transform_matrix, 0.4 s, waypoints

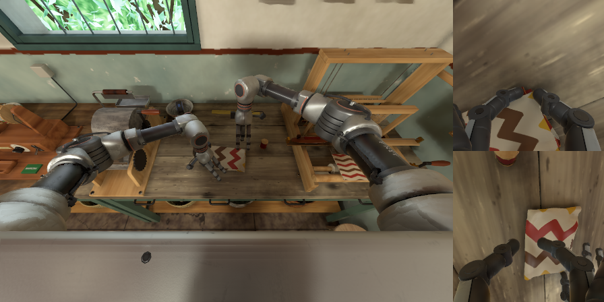R 599 -75 981, -21 1 -98, -98 2 21, 23, tips 0 -21 145, 23 102 129, 0 20 146, -23 102 129. L 478 102 898, -2 -2 -100, 58 81 -3, 12, tips 0 15 144, 23 -103 129, 0 -14 146, -23 -99 132. Base. Head 0 56. Camera 120 0 1557, 56 0 -83, 0 -100 0
right matrix: -0.019 -0.978 -0.210 0.599 -1.000 0.018 0.006 -0.075 -0.002 0.210 -0.978 0.981; gripper: 0.023; thumb: 0.000 -0.021 0.145; index: 0.023 0.102 0.129; middle: 0.000 0.020 0.146; ring: -0.023 0.102 0.129
left matrix: -0.813 0.582 -0.021 0.478 0.582 0.813 -0.022 0.102 0.004 -0.030 -1.000 0.898; gripper: 0.012; thumb: 0.000 0.015 0.144; index: 0.023 -0.103 0.129; middle: 0.000 -0.014 0.146; ring: -0.023 -0.099 0.132
base: 0.000 0.000 0.000
head: 0.000 0.977

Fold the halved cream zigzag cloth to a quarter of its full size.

right matrix: -0.019 -0.977 -0.210 0.600 -1.000 0.018 0.006 -0.075 -0.002 0.210 -0.978 0.981; thumb: 0.000 -0.022 0.145; index: 0.023 0.102 0.130
left matrix: -0.813 0.582 -0.013 0.480 0.582 0.813 -0.014 0.104 0.002 -0.018 -1.000 0.896; gripper: 0.004; thumb: 0.000 0.011 0.144; middle: 0.000 -0.010 0.146; ring: -0.023 -0.103 0.129
